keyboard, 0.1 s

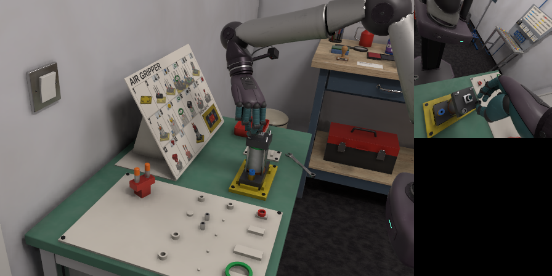R 138 431 905, 0 100 0, 33 0 -94, 13, tips 15 33 124, 24 61 125, 6 61 125, -10 40 66, -21 39 59. Base. Camera 588, 3 46 89, 100 -6 0

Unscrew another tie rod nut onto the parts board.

> r2 e12
